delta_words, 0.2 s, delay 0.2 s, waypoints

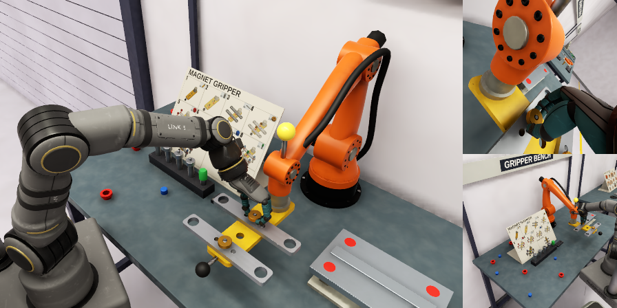R 61 613 591, 0 100 0, 81 0 -59, 21, tips 13 22 104, 18 57 105, 4 54 104. Base. Camera 782, 1 60 80, 100 -1 0

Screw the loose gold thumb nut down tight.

R right 1 up 1 away 1 tipnear 1 cw 9 close 14t505518495i499488496m500496498 B500500500
